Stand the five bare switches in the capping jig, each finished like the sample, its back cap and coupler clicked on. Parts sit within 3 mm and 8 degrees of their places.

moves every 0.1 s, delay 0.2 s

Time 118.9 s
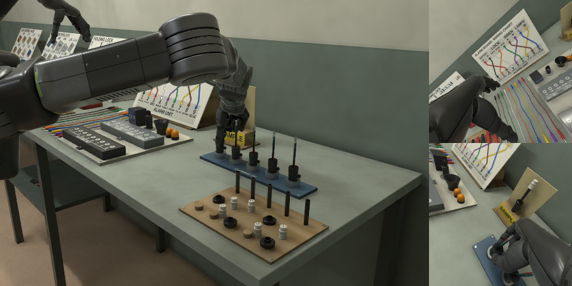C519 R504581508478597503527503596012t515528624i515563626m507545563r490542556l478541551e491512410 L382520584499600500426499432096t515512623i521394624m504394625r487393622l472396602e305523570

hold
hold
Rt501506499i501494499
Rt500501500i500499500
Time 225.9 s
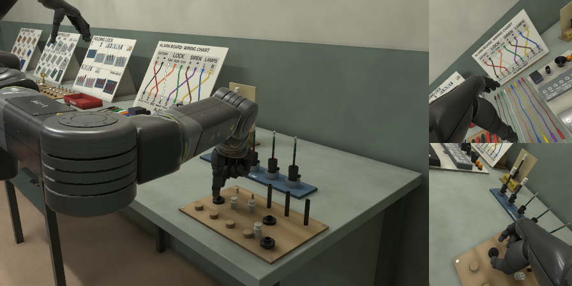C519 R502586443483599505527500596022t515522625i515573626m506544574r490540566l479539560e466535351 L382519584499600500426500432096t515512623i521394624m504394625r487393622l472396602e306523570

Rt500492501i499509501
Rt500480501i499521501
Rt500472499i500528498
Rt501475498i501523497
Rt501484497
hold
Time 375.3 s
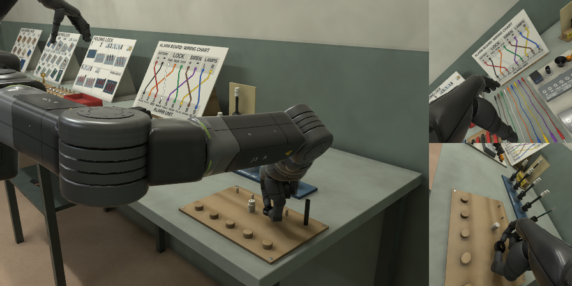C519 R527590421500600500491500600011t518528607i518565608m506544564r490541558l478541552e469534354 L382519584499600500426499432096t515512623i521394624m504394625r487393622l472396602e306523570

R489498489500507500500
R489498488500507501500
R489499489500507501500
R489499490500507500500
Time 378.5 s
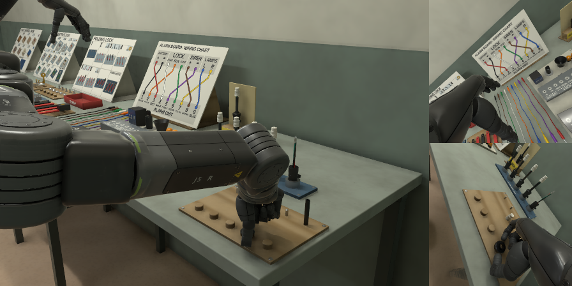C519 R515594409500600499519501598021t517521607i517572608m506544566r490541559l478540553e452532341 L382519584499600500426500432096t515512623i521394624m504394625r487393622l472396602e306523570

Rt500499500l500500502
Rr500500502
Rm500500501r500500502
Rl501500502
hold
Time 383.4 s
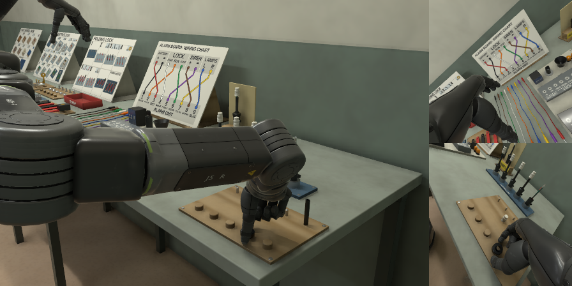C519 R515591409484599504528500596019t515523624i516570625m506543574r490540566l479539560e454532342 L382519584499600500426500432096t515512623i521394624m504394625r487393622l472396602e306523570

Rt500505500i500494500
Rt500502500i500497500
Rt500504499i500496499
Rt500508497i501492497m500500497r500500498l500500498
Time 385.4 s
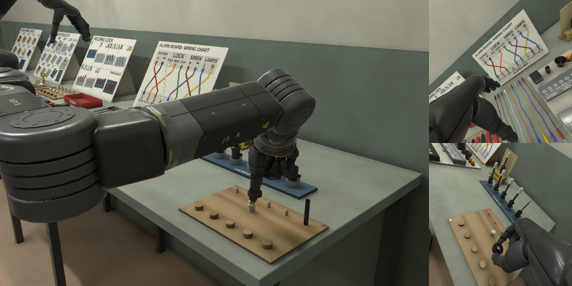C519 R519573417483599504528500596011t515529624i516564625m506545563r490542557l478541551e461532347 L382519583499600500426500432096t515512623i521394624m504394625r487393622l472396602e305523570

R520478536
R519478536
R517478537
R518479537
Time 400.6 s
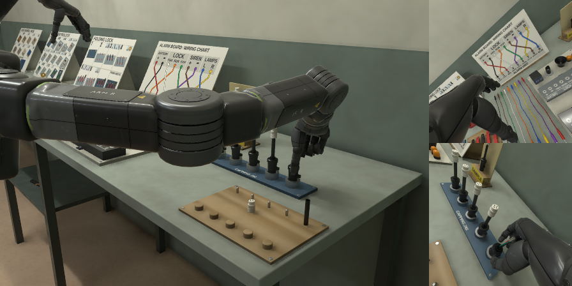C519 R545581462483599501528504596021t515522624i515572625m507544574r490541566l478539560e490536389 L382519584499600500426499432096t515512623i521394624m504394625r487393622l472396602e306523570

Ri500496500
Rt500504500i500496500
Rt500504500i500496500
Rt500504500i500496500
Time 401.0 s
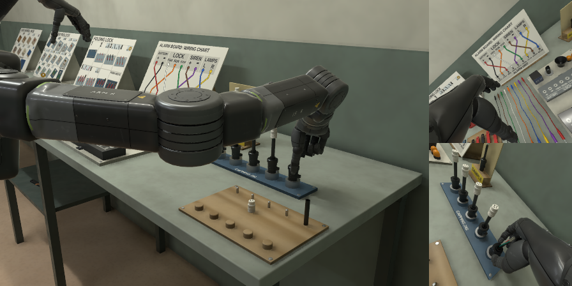C519 R545581462483599500528504596015t515526624i515568625m507544574r490541566l478539560e490536389 L382519584499600500426499432096t515512623i521394624m504394625r487393622l472396602e306523570

Rt500501500i500499500
Rt501505499i501494499m500500499r500500499l500500499
Rt501509497i502490497m500500497r500500497l501500497
Rt501511497i502489497
Rt501512497i501488497m500500497r500500497l501501497
Ri501489497m500500497r500500497l501501497
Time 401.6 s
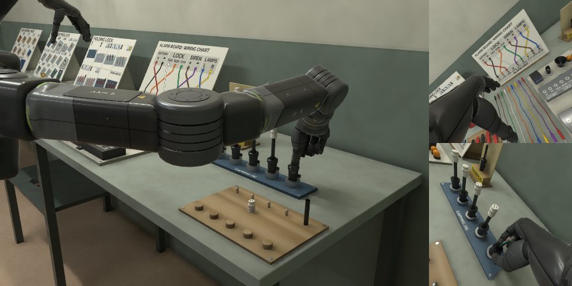C519 R545581462483599501528504596011t515529624i516565625m507544573r490541564l479539558e490536389 L382519584499600500426499432096t515512623i521394624m504394625r487393622l472396602e306523570

Rm500500497
Rm500500497r500500497l500500498
hold
Rm500500497r500501497l500500498
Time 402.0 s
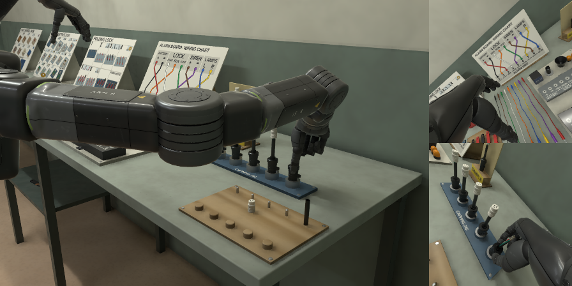C519 R545581462483599501528504596010t515529624i515565625m507544569r490541561l479540555e490536389 L382519584499600500426499432096t515512623i521394624m504394625r487393622l472396602e306523570

hold
R499498499m500500497r500501498l500501498
R499497499
R499496500m500501498r500501499l500501499
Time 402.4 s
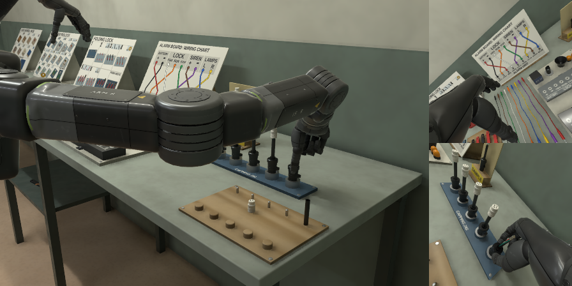C519 R545581462483599501528504596010t515529624i515565625m507544566r490541558l479540552e490536389 L382519584499600500426499432096t515512623i521394624m504394625r487393622l472396602e306523570

R499495500
hold
R499497500
R499497500
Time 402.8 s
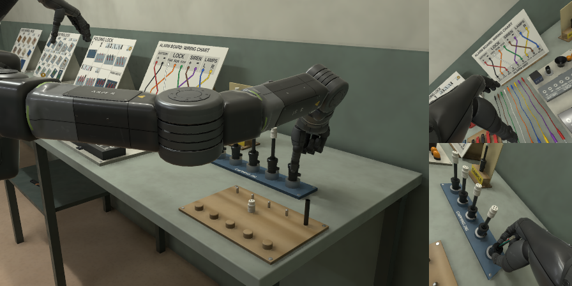C519 R545580462483599501528504596011t515529624i515565625m507545563r490542556l478541551e490536389 L382519584499600500426499432096t515512623i521394624m504394625r487393622l472396602e306523570

hold
hold
hold
R499499500
R500500500
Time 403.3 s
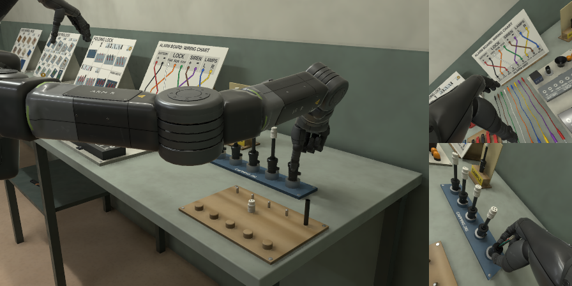C519 R545580462483599501528504596011t515529624i515565625m507545563r490542556l478541551e490536389 L382519584499600500426499432096t515512623i521394624m504394625r487393622l472396602e306523570

R500501500
R499502500
R499502500
hold
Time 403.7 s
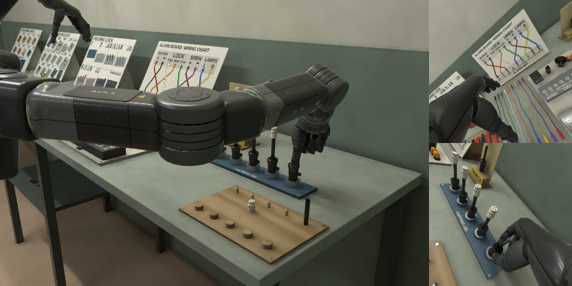C519 R546580462483599500528504596011t515529624i515565625m507545563r490542556l478541551e490536389 L382519584499600500426499432096t515512623i521394624m504394625r487393622l472396602e306523570

R500500499
hold
hold
hold
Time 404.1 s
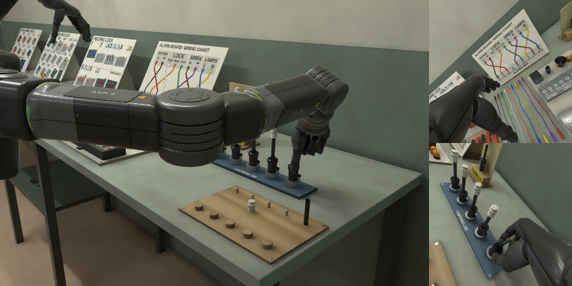C519 R546581462483599501528504596011t515529624i515565625m507545563r490542556l478541551e490536389 L382519584499600500426499432096t515512623i521394624m504394625r487393622l472396602e306523570

Rt501506499i501494499
Rt500501500i500499500
Rt500499500i500501500
Rt500498500i500502500
Rt500498500i500502500
Rt500498500i500503500
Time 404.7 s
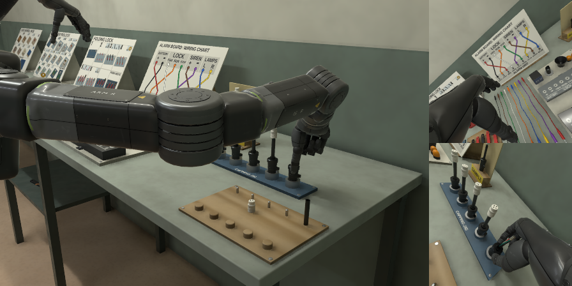C519 R546581462483599501528504596013t515528625i515566626m507545563r490542556l478541551e490536389 L382519584499600500426499432096t515512623i521394624m504394625r487393622l472396602e306523570

Rt500496500i500504500m500499504r500498502l500500502
R499499500m500500506r500498506l500499503
Rm500500506l501498504
Rm499500506l501499505
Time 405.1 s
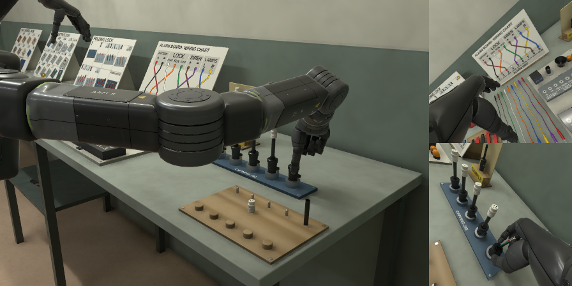C519 R546581462483599500528504596017t515525625i515569626m507544564r490542557l478541551e490536389 L382519584499600500426499432096t515512623i521394624m504394625r487393622l472396602e306523570

R499499499m499499505r500500502l500500503
Rr500500502l500500503
Rr500500502
Rr500500502
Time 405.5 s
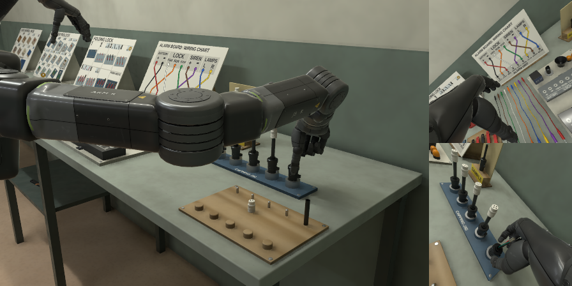C519 R546581462483599500528504596020t515523625i515571626m506544572r490540563l479540557e490536389 L382519584499600500426499432096t515512623i521394624m504394625r487393622l472396602e306523570

Rr500500502l500500501
hold
R499498500
R499496500
R499494500
R499492499
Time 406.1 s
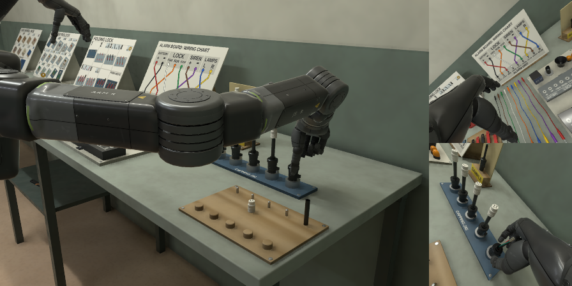C519 R546581462483599500528504596020t515523625i515572626m506543574r490540566l479539559e490536389 L382519584499600500426499432096t515512623i521394624m504394625r487393622l472396602e306523570

R499491499
R500491499
R499493499
R499495500
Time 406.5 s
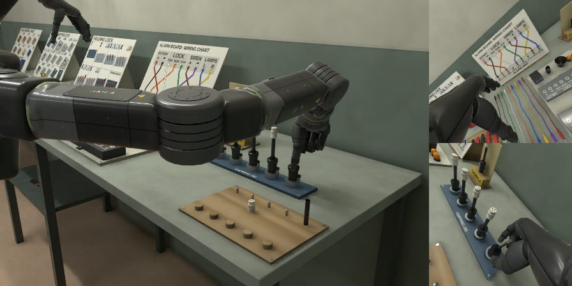C519 R546578462483599501528504596020t515523625i515572626m506543574r490540566l479539559e490535389 L382519584499600500426499432096t515512623i521394624m504394625r487393622l472396602e306523570

R499496500
hold
hold
hold
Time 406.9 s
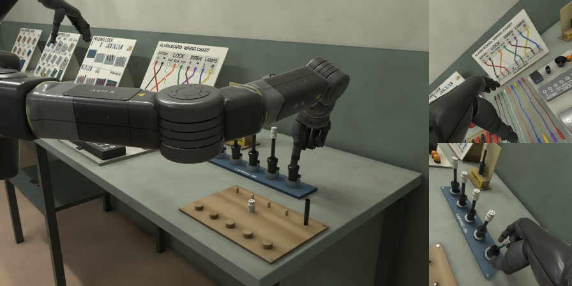C519 R546577462483599501528504596020t515523625i515572626m506543574r490540566l479539559e490535389 L382519584499600500426499432096t515512623i521394624m504394625r487393622l472396602e306523570

R499489499t500505500i500494500
R498477499
R498463499t500503500i500496500e501485503
R497457497t500505499i500494499r500500499
R498463485500502499500t500502500i500498500r499500500
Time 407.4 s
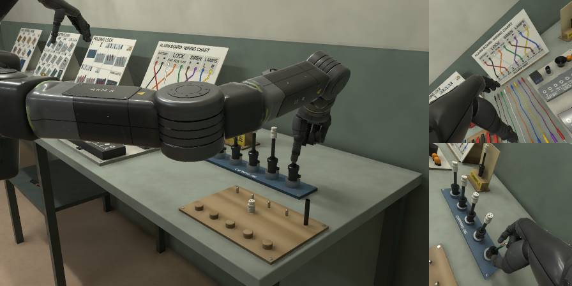C519 R546573462483599501528504596014t515526625i516568626m506543574r490540566l479539559e490534389 L382519584499600500426499432096t515512623i521394624m504394625r487393622l472396602e306523570

R498476472500504499500t500503499i500495499
R498490460500506498500t500499500i500501500r500500501
R498500455500507498500t500499500i499501500
R497510454500508497500
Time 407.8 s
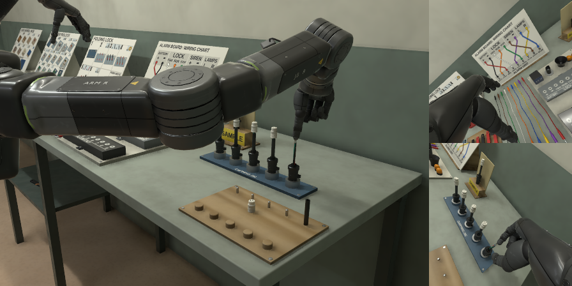C519 R545559456484599501530504595009t515530624i516564625m506543574r490540566l478539559e489529386 L382519584499600500426499432096t515512623i521394624m504394625r487393622l472396602e306523570

R497515456501508497500
R497516456501508497500
R498516456500508498500
R498519458500508498500
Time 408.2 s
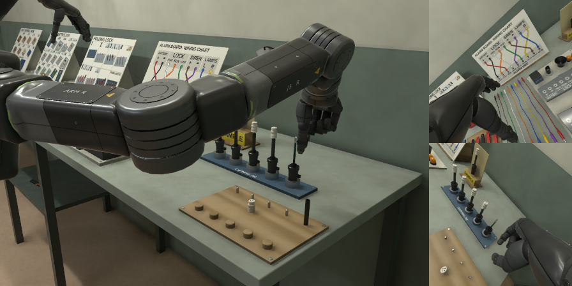C519 R544562438488599503541502591010t515529624i515564625m506543574r490540566l478539559e481531369 L382519584499600500426499432096t515512623i521394624m504394625r487393622l472396602e306523570

R498524464500506498500
R499528477500504498500
R499529491
R499525499
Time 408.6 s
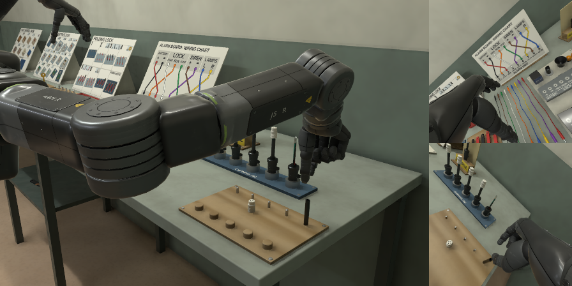C519 R544571421492600504550500586010t515529624i515564625m506543574r490540566l478539559e472532357 L382519584499600500426499432096t515512623i521394624m504394625r487393622l472396602e306523570

R499517500
R499508500
hold
hold
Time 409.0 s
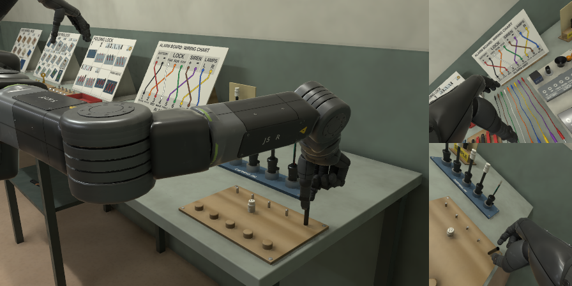C519 R544581419493600504551500586010t515529624i515564625m506543574r490540566l478539559e470533355 L382519584499600500426499432096t515512623i521394624m504394625r487393622l472396602e306523570

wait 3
R500498501
hold
hold
R499499501
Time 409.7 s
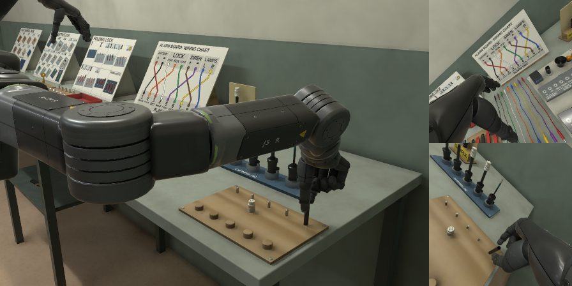C519 R544582419493600505551500586010t515529624i515564625m506543574r490540566l478539559e470533355 L382519584499600500426500432096t515512623i521394624m504394625r487393622l472396602e306523570

hold
hold
R498499499
R497499499
hold
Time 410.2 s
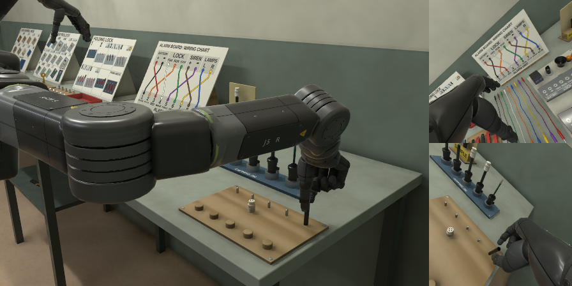C519 R544582419493600504551500586010t515529624i515564625m506543574r490540566l478539559e471533356 L382519584499600500426500432096t515512623i521394624m504394625r487393622l472396602e306523570

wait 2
Rt500504500i501495500
hold
Rt500504500i501494500
Rt500504500i500495500
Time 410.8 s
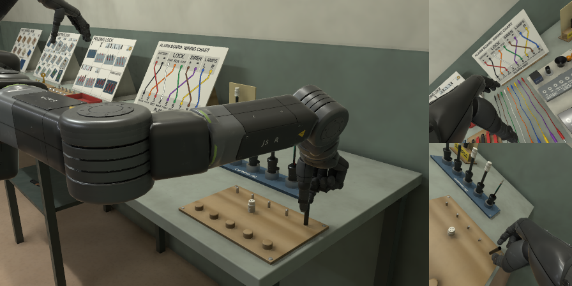C519 R543582419493600504551500586009t515529624i515564626m506543574r490540566l478539559e470533355 L382519584499600500426499432096t515512623i521394624m504394625r487393622l472396602e306523570

Ri500495500
Rt500503500i501494500
Rt500504500i501494499
Rt500502499i501496498r500500499
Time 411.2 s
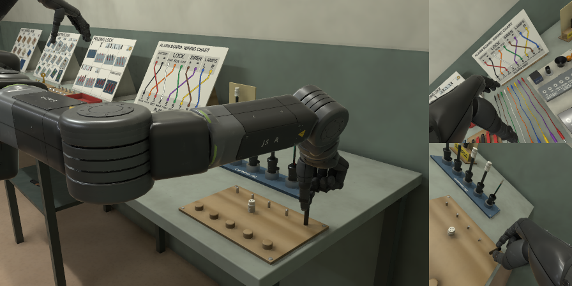C519 R543582419493600505551500586001t515534624i516557626m506543574r490540566l478539559e470533355 L382519584499600500426500432096t515512623i521394624m504394625r487393622l472396602e306523570

Rt500506498i500495497m500500498r500500497l501500498
Rm500500497
Rt501507498i501494499r500500497l501500497
Rm500500497r500500497
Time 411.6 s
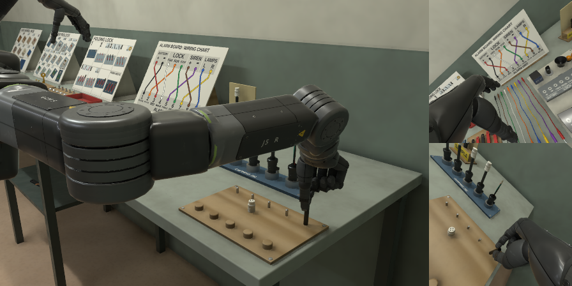C519 R543582419493600505551500586000t515535624i516554625m506543573r490540565l479539559e470533355 L382519584499600500426499432096t515512623i521394624m504394625r487393622l472396602e306523570

Rt501504499i500495499m500500497l500500498
Ri500495498r500501498l500501498
hold
hold
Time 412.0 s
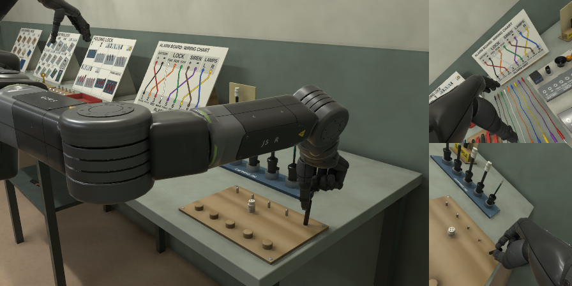C519 R543582419493600505551500586000t515537624i516553626m506544569r490540562l479540556e470533355 L382519584499600500426499432096t515512623i521394624m504394625r487393622l472396602e306523570

hold
R500499499
hold
R499499499
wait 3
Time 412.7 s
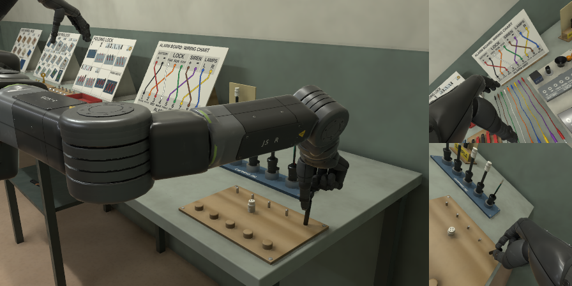C519 R543582419493600505551500586000t515536624i516553625m506544568r490541560l479541554e470533355 L382519584499600500426500432096t515512623i521394624m504394625r487393622l472396602e306523570

Rt500502500i500498500
Rt499500500i500499500
Rt500499500i500501500
R500499499t500498500
Rt500497500i500502500
Rt500497500i499503500
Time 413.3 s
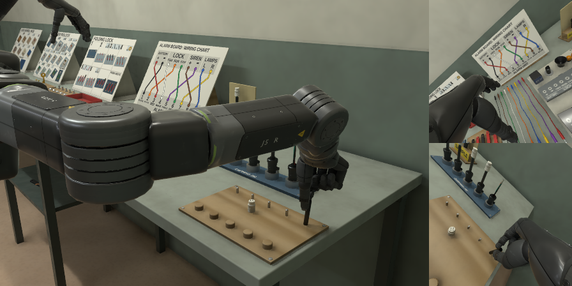C519 R543582419493600505551500586000t515535624i516555626m506544568r490541560l479541554e470533355 L382519584499600500426500432096t515512623i521394624m504394625r487393622l472396602e306523570

Rt500494500i499510499m500500502r500500502l500500502
Rt500496500i499511499l500498503
Ri499508499m500500502l500499504
Ri499502500m500500502r500500502l500499503
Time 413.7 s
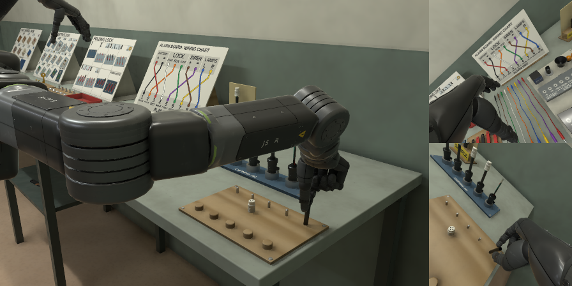C519 R543582419493600504552500586007t515531624i516560625m506544570r490541561l479540555e470533355 L382519584499600500426499432096t515512623i521394624m504394625r487393622l472396602e306523570

Rm500500502
Rm500500502r500500502
Rm500500502r500500502
Ri500499500m500500502
hold
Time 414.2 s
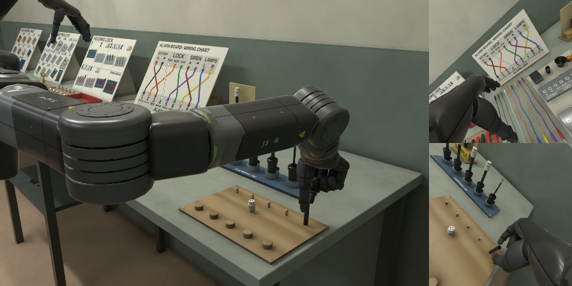C519 R543582419493600504551500586010t515529624i515566625m506543573r490540565l479539559e470533355 L382519584499600500426500432096t515512623i521394624m504394625r487393622l472396602e306523570

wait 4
Rt500504500i500496500
hold
Rt500504500
Rt500503500i501496500
Rt500503500i501496500
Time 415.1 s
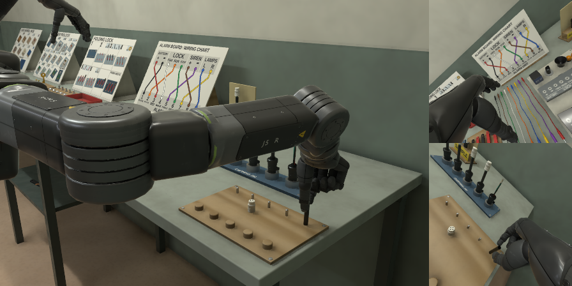C519 R543582419493600505551500586005t515532624i515562625m506543574r490540565l479539559e470533355 L382519584499600500426500432096t515512623i521394624m504394625r487393622l472396602e306523570

Rt500503500
Rt500503500i500496500
Rt500504500i500496500
Rt499500500i500499500
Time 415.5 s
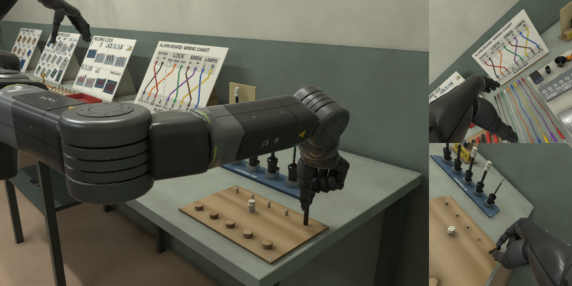C519 R543582419493600505551500586000t515536624i516558625m506543574r490540565l479539559e470533355 L382519584499600500426500432096t515512623i521394624m504394625r487393622l472396602e306523570

Rt500504498i500496498m500500499r500500499l500500499
Rt501505498i501495498m500500497r500500497l501500497
Rt501507498i501494498
Ri501495499m500500497r500500497
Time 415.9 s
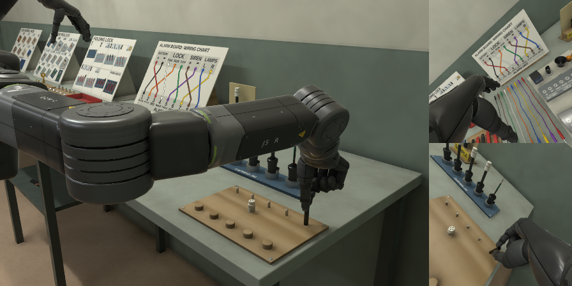C519 R543582419493600505551500586000t515536624i516557625m506543573r490540565l478539559e470533355 L382519584499600500426500432096t515512623i521394624m504394625r487393622l472396602e306523570

R499497500m500500497r500500497l500501498
R499490500t501505499m500500497
R499480500m500500497r499501498l500501498
R499467500
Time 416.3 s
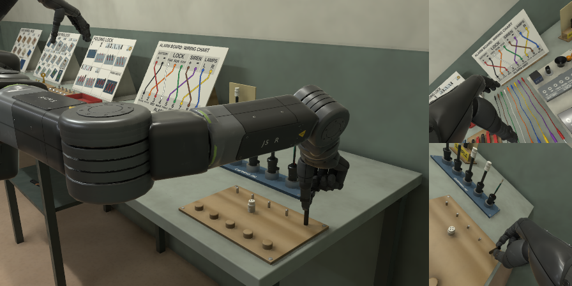C519 R543581419493600504551500586000t515537624i516557626m506544569r491540561l479540555e470533355 L382519584499600500426499432096t515512623i521394624m504394625r487393622l472396602e306523570

R498459502
R499457509
R500461518
R501468528501500500500
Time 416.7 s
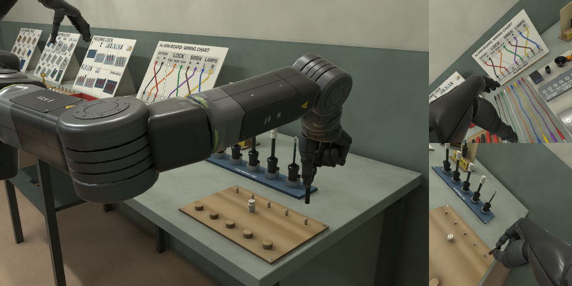C519 R543568419493600505552500586000t515537624i516556626m506544567r490541560l479540554e470532355 L382519584499600500426500432096t515512623i521394624m504394625r487393622l472396602e306523570

R501472535501500499500
R500475538501500499500e516493521
R499474539501500499500
R500474539502500499500
